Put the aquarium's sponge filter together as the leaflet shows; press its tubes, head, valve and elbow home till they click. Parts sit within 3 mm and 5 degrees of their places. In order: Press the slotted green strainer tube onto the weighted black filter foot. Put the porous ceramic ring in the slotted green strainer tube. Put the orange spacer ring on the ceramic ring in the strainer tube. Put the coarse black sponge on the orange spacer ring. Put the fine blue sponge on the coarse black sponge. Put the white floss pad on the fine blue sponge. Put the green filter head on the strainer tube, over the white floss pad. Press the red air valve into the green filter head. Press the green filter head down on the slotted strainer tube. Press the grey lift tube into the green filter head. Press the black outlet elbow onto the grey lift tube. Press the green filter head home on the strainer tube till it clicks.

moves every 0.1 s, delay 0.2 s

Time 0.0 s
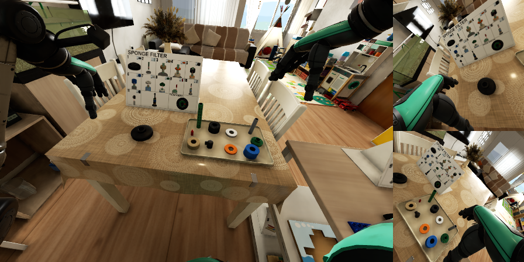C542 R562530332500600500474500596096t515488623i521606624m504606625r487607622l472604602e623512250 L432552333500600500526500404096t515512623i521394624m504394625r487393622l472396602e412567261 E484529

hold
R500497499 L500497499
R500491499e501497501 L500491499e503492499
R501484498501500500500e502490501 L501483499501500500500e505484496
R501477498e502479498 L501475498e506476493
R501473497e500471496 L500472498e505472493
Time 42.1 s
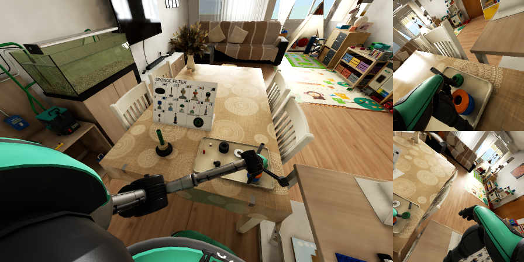C545 R621534291500600500539500592096t515488623i521606624m504606625r487607622l472604602e614505185 L565642323502600498430500429068t516511623i515399625m506456574r490460565l479461559e464597284 E523542

hold
hold
hold
hold
hold
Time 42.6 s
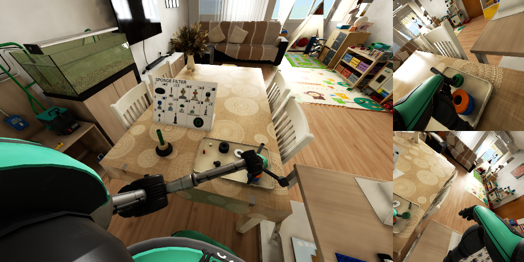C545 R621534291500600500539500592096t515488623i521606624m504606625r487607622l472604602e614505185 L565642323502600498430500429072t516512623i515395624m506456574r490460566l479461560e464597284 E523542

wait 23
L499499500498499498500t499491502i500504502
L499498501497498496500
L499498502495498493500i500505501
L498498502493497491500i500504501
L497497502490496488500t500494501i500508502m500500498r500499498l500500498
L498496502489496487500t500497500i500505500m500500501r500499500l500500499e484502501
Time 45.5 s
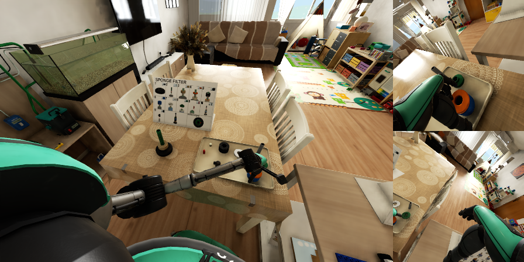C545 R621534291500600500539500592096t515488623i521606624m504606625r487607622l472604602e614505185 L565642323509599493431501427060t515504625i515401625m506456574r490460566l479461560e461598284 E523542

L497497503490496487500t500497499m500500501l500500501e484501503
L497497503492497489500i500500499r500500501l500500501e485499506
L498498502494497492500t500497500i500503500e488498505
L500498501496498494500t500494500i500507500
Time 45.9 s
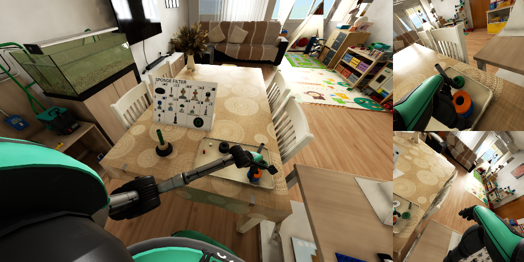C545 R621534291500600500539500592096t515488623i521606624m504606625r487607622l472604602e614505185 L564640323527594480436502423053t515499624i515407626m506456574r490459566l479461560e455598284 E523542

L500500500t500489500i500511500
L500502500499500499500t500488500i500510500
Lt500489500i500510500
Lt500497500i500503500m500500499r500500499
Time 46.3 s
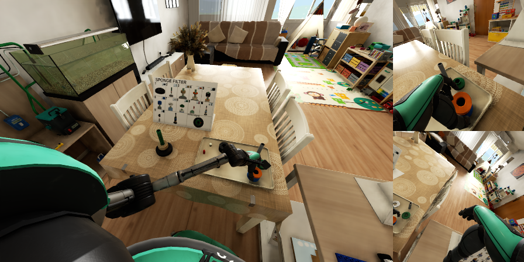C545 R621534291500600500539500592096t515488623i521606624m504606625r487607622l472604602e614505185 L564640323534591476438503422039t515491624i515416626m506456574r490459566l479461560e453598285 E523542

Lt501494499i501507499m500500497r500500497l501500497
Lt501493499
Lt500491499i500509499m500500497r500500497
Lt500491499m500500497r500500497l501500497
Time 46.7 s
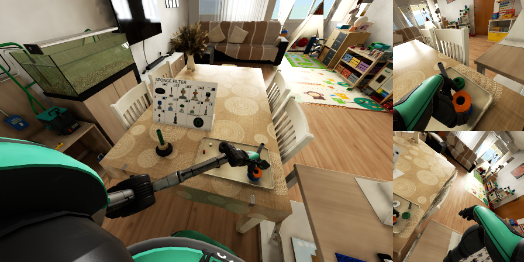C545 R621534291500600500539500592096t515488623i521606624m504606625r487607622l472604602e614505185 L565640324534591476438503422032t515486624i516421625m506456572r490459564l479461558e453598285 E523542

Lm500500497
Lm500500497r500500497l500500498
Li501509499m500500497r499500497l500500498
hold
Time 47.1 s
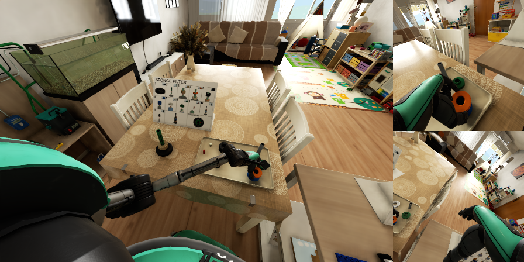C545 R621534291500600500539500592096t515488623i521606624m504606625r487607622l472604602e614505185 L565640324534591476438503422032t515485624i515421625m506456568r491460560l479461554e453598285 E523542

L499496500m500500497r500499498l500499498
L499488500e497498506
L497477501m500499497r500499498l500499499
L493466503
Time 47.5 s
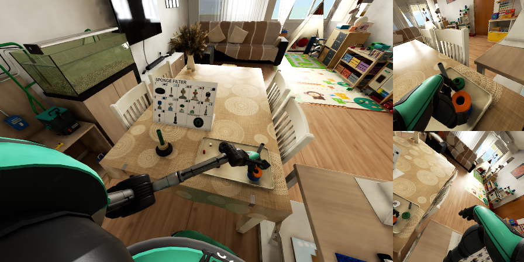C545 R621534291500600500539500592096t515488623i521606624m504606625r487607622l472604602e614505185 L564639323534591476438503422032t515485624i515421625m506456565r490459558l479460552e453598285 E523542

L482463507500498500500
L466468512500495500500r500499499l500499499
L453478515499493500500
L446484517499492500500
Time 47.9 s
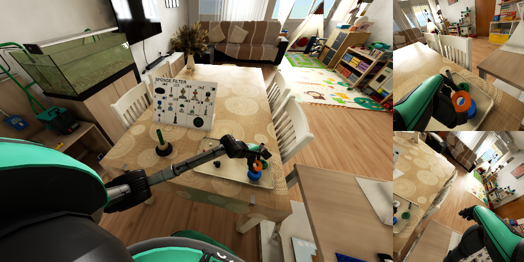C545 R621533291500600500539500592096t515488623i521606624m504606625r487607622l472604602e614505185 L557625326535591478440503420032t515485624i515421625m506455563r490458556l478459551e447597288 E523542

L446486518500493500500
L447487517500493501500
L448488518499493501500
L447488520499492500500
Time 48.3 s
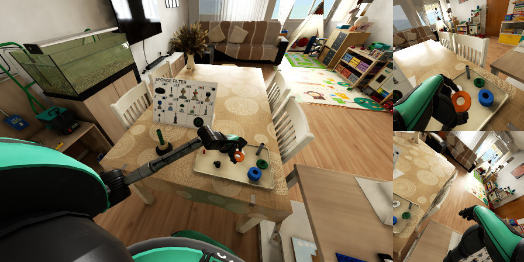C545 R621533291500600500539500592096t515488623i521606624m504606625r487607622l472604602e614505185 L536619333537591482449503414032t515485624i515421625m506455563r490458556l478459551e430594287 E523542

L447488521500492500500e459482496
L448488520500493500500
L448488519499493500500
L448488518499493500500
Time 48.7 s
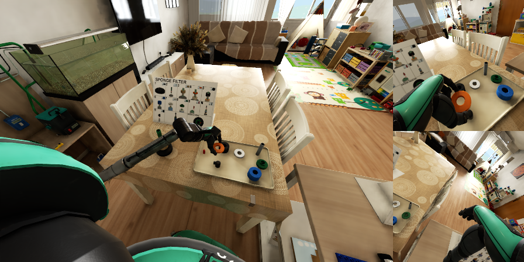C545 R621533291500600500539500592096t515488623i521606624m504606625r487607622l472604602e614505185 L518614340538591485458503409032t515485624i515421625m506455563r490458556l478459551e417590285 E523542

L447489518500492501500
L447491518500492501500
L447492518500492500500
L447491518500493500500
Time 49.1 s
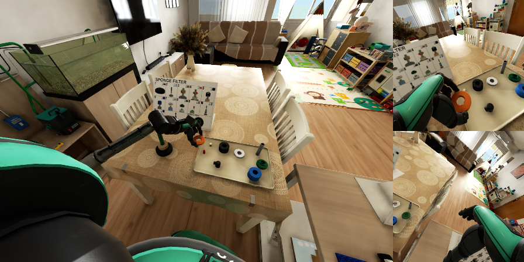C545 R621534291500600500539500592096t515488623i521606624m504606625r487607622l472604602e614505185 L494609349540591489469502405032t515485624i515421625m506455563r490458556l478459551e399578281 E523542

L448490518500493500500
L448490519500492500500
L449493519500491500500
L449495519499491501500t499491499r499499500
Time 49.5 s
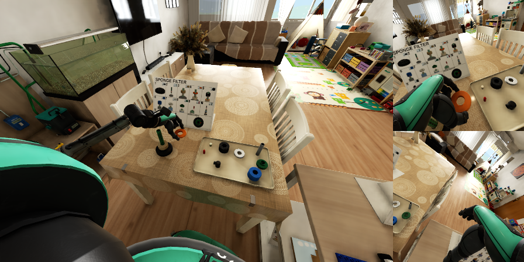C545 R621533291500600500539500592096t515488623i521606624m504606625r487607622l472604602e614505185 L473606357541591494479503402032t515485624i515421625m506455563r490458556l478459551e388568275 E523542

L454499517499492501500
L460504514500495500500
L470510510
L479512507
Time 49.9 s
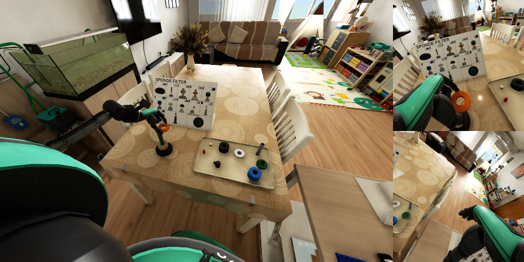C545 R621534291500600500539500592096t515488623i521606624m504606625r487607622l472604602e614505185 L455605364542591497489502401032t514485624i515421625m506455563r490457556l478459551e386567269 E523542

L488511504
L495506502500499501500
hold
hold
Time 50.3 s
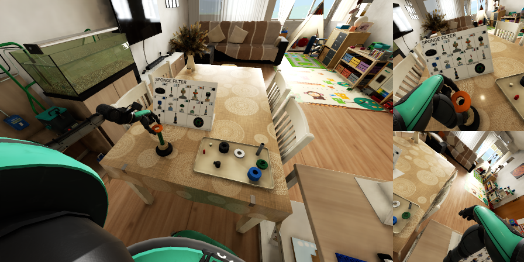C545 R621533291500600500539500592096t515488623i521606624m504606625r487607622l472604602e614505185 L448609366542591498490502401032t514485624i515421625m506455563r490457556l478459551e386568267 E523542

hold
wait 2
Lt502491499
hold
hold
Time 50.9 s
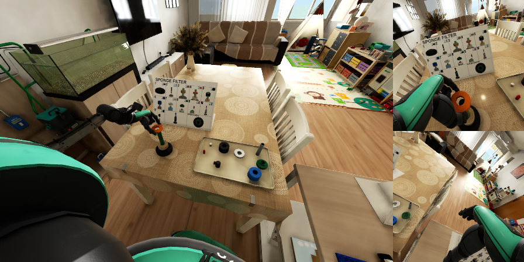C545 R621533291500600500539500592096t515488623i521606624m504606625r487607622l472604602e614505185 L449609366541591498490502400032t514485624i515421625m506455563r490457556l478459551e386568267 E523542

L502502499
L504504498499500499500
L503506498
L501508499
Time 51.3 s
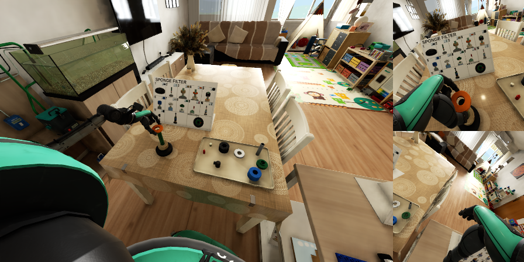C545 R621533291500600500539500592096t515488623i521606624m504606625r487607622l472604602e614505185 L449610366542591498490502400032t515485624i515421625m506455563r490457556l478459551e386568268 E523542

L500512500
L500516500
L501523500
L501529500
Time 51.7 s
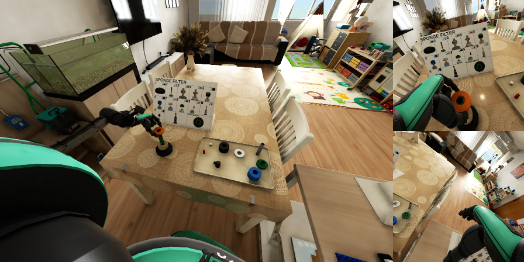C545 R621533291500600500539500592096t515488623i521606624m504606625r487607622l472604602e614505185 L450614365542591497490501400032t515485624i515421625m506455563r490457556l478459551e387569267 E523542

L500533499
L498534499
L499531500
L499527500
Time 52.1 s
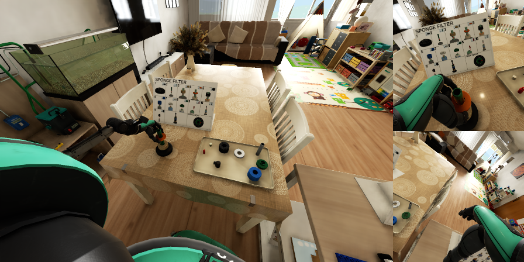C545 R621534291500600500539500592096t515488623i521606624m504606625r487607622l472604602e614505185 L450627365542591497490501400032t515485624i515421625m506455563r490457556l478459551e389573267 E523542

L500520499
L500513499
L500506499
Lt499491499
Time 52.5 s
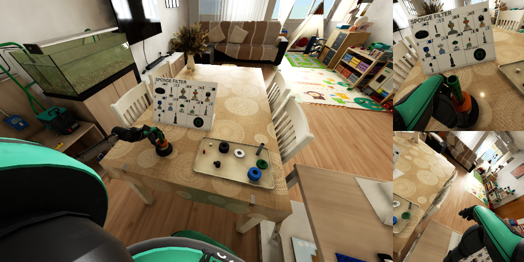C545 R621533291500600500539500592096t515488623i521606624m504606625r487607622l472604602e614505185 L450636365542591497490501400032t515485624i515421625m506455563r490457556l478459551e391576267 E523542

hold
L500500500
hold
Lt501496500i501504500
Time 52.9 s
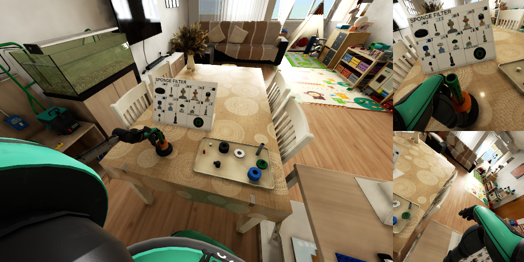C545 R621533291500600500539500592096t515488623i521606624m504606625r487607622l472604602e614505185 L449636365542591497490502400032t514485624i515421625m506455563r490457556l478459551e391576267 E523542

L500499500t501500500i500501500
Lt500501500i500499500
L500499500t500501500i500498500
L500499500t500502500i500498500
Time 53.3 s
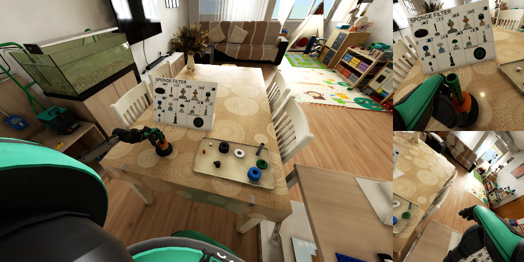C545 R621534291500600500539500592096t515488623i521606624m504606625r487607622l472604602e614505185 L450636365542591497490502400034t514487624i515420625m506455563r490457556l478459551e391576267 E523542

Lt500503500i500498500
Lt500508500i500493500m500501504r500502503l500500502
Lt501507500i500493500m500501506r501503504l500501503
Lt501505500m500500506r500500505l501502506
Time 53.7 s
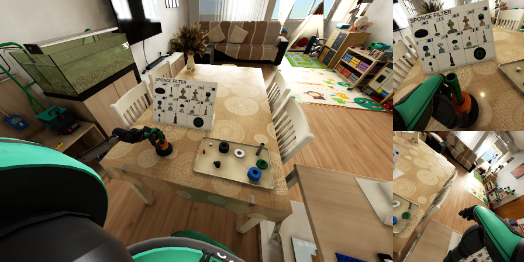C545 R621533291500600500539500592096t515488623i521606624m504606625r487607622l472604602e614505185 L450636365542591497490502400040t514491624i515416625m506455564r490458557l478459551e391576267 E523542

Lm500500506r500500504l500501503
L500498500m500500505r500500502l500500502
L500492500m500501504r500500502l500500502
L500483499r500500502
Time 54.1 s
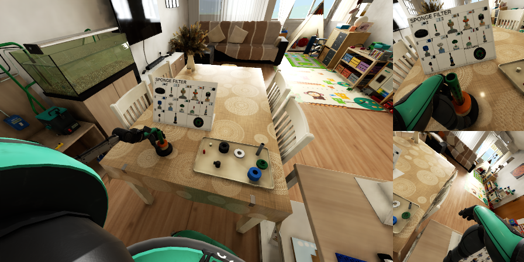C545 R621533291500600500539500592096t515488623i521606624m504606625r487607622l472604602e614505185 L450636365542591497490502400047t515496624i515411625m506456571r490459562l478460556e391576267 E523542

L499469499m500500501r500500502
L500455500r500500502l501500502
L502445501
L507445500r500501501e490481506
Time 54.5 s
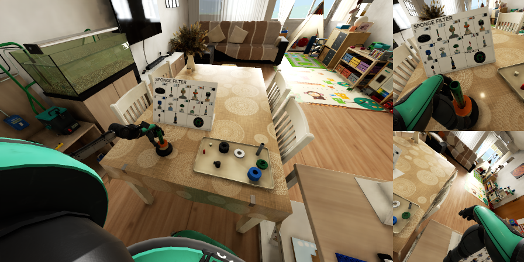C545 R621533291500600500539500592096t515488623i521606624m504606625r487607622l472604602e614505185 L449624365542591498491502400047t515496624i515411625m506456574r490459565l478460558e388572266 E523542

L523457499500501500500r500501501
L540475498t500501500i500499500
L552493498500503500500
L555505499500505500500l500501500
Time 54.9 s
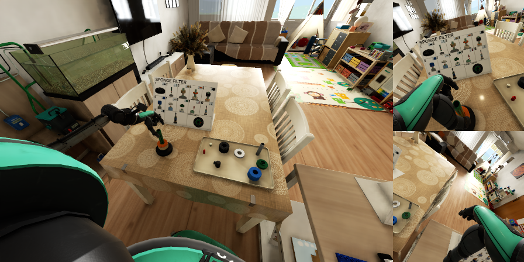C545 R621533291500600500539500592096t515488623i521606624m504606625r487607622l472604602e614505186 L458607365542591498490502401047t515496624i515411625m506456574r490460566l479460559e387567271 E523542

L555513499500508500500
L554516500500510500500
L553518500500511499500
L554518499501511499500
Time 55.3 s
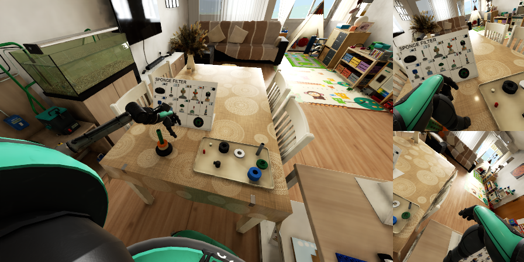C545 R621533291500600500539500592096t515488623i521606624m504606625r487607622l472604602e614505185 L479611364541591493480501402048t515496624i515410625m506456574r490460566l479461559e395572282 E523542

L554519499501511500500
L555519500501511500500
L555519500501511500500
L554520500501512500500
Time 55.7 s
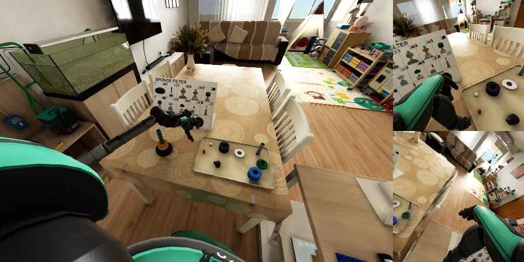C545 R621533291500600500539500592096t515488623i521606624m504606625r487607622l472604602e614505185 L498617364539591488467502405048t515496624i515410625m506456574r490460566l479461559e406580288 E523542

L551521499500511500500
L548522499500508500500
L544523499
L539523499
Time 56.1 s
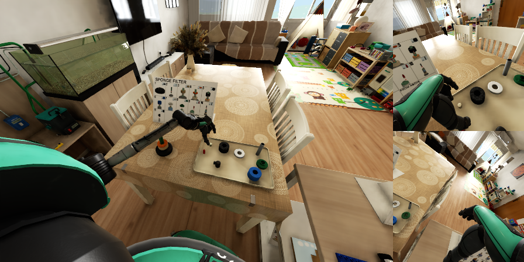C545 R621533291500600500539500592096t515488623i521606624m504606625r487607622l472604602e614505185 L521627363537591482453501412048t515496624i515410625m506456574r490460566l479461559e427587296 E523542

L530520499
L521515499
L511508499
hold
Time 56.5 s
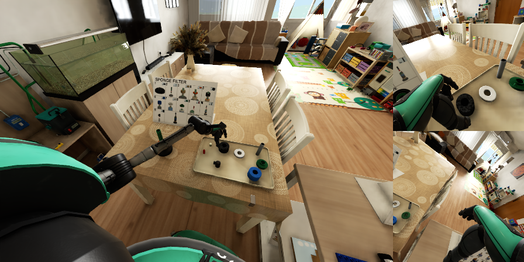C545 R621533291500600500539500592096t515488623i521606624m504606625r487607622l472604602e614505185 L533634363536591481452501412048t515496624i515410625m506456574r490460566l479461559e438590297 E523542

hold
hold
L500500500500501500500
hold
hold
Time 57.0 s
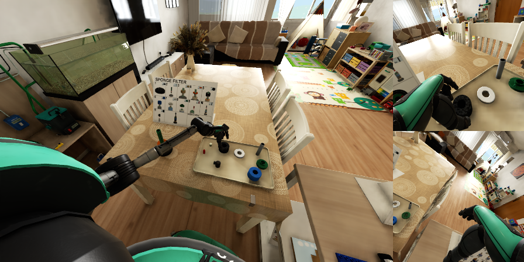C545 R621533291500600500539500592096t515488623i521606624m504606625r487607622l472604602e614505185 L535635363537591482452502412048t515496624i515410625m506456574r490460566l479461559e439590296 E523542

hold
L500504500
L500508500
L501514500501499500500
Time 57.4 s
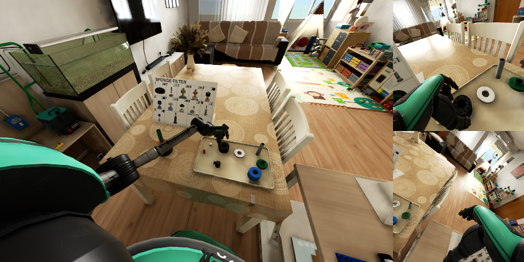C545 R621533291500600500539500592096t515488623i521606624m504606625r487607622l472604602e614505185 L535636363536591482451502413048t515496624i515410625m506456574r490460566l479461559e439590297 E523542

L500517500
L500515500
L500511501t500496500i500503500
L501506501t500491500i500508500
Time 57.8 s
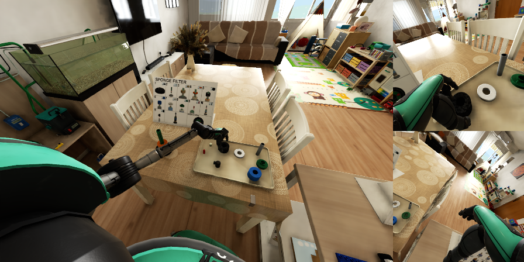C545 R621533291500600500539500592096t515488623i521606624m504606625r487607622l472604602e614505185 L535642363537591483452502412048t515496624i515410625m506456574r490460566l479461559e441591295 E523542

Lt500487500i500512500
L500500500t500498500i500502500
Lt500494500i500505500m500500499r500500499l500499499
Lt501490499i501510499m500500497r500500497l501500497
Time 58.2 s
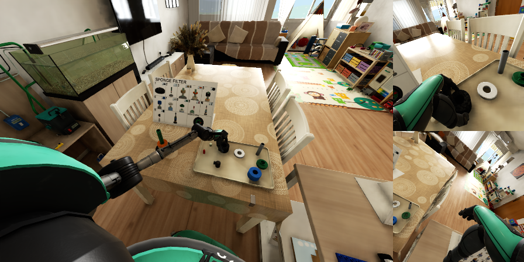C545 R621533291500600500539500592096t515488623i521606624m504606625r487607622l472604602e614505185 L535643363537591483452503412035t515487624i515419625m506456574r490460566l479461559e441591295 E523542

Lt501487499i501513499l501500497
Lm500500497r500500497l501499497
Lt500486498i501514498m500500497r500500497l501499497
Lm500500497r500500497
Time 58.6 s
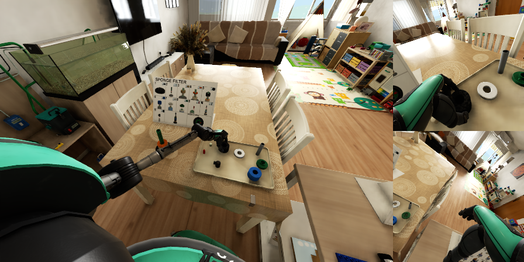C545 R621533291500600500539500592096t515488623i521606624m504606625r487607622l472604602e614505185 L535643363537591483452503412032t515486624i515420625m506456571r490460563l479461556e441591295 E523542

Lm500500497r500500497l500500498
hold
L500495500m500500497r500499497l500500498
L500488500
L498476500m500500497l500499499
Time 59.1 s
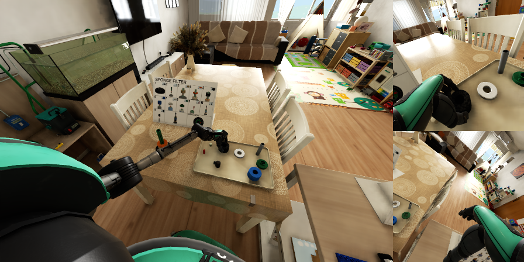C545 R621533291500600500539500592096t515488623i521606624m504606625r487607622l472604602e614505185 L535643363537591483452503412032t515485624i515421625m506456567r490460559l479460553e441591295 E523542

L494463500
L483458500500499500500m500499498r499499499l500499499
L468463500500496500500
L456471499499493500500
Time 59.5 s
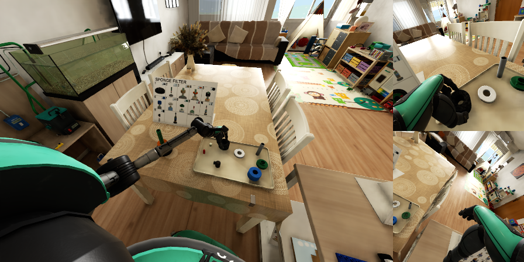C545 R621533291500600500539500592096t515488623i521606624m504606625r487607622l472604602e614505185 L533632363537591483452503412032t515485624i515421625m506456564r490459557l479459552e436590296 E523542

L450474499499492500500r500498499l500499500
L447475500499493500500
L446476501500493500500
L447476502500493500500
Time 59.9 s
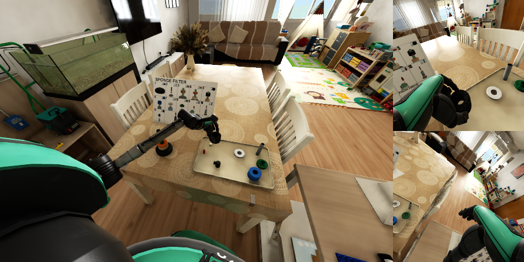C545 R621533291500600500539500592096t515488623i521606624m504606625r487607622l472604602e614505185 L516620363538591487461503408032t515485624i515421625m506455563r490458556l478458551e420586293 E523542

L448477501499493500500e459477488
L448479502499493500500e460473488
L447480502499493500500e461471485
L446482502500493500500
